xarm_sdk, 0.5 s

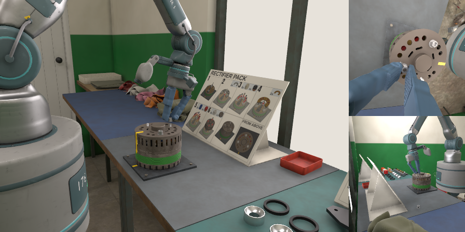R 399 241 148, -26 -8 -96, -92 -29 27, 12. Camera 328 -631 399, 10 96 -27, 99 -11 0
arm.set_servo_cartesian([398.6, 240.6, 148.2, 164.4, -0.1, -72.8])
arm.set_gripper_position(109)

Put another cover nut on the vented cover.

arm.set_servo_cartesian([399.6, 240.2, 143.7, 164.4, 0.0, -72.9])
arm.set_gripper_position(81)
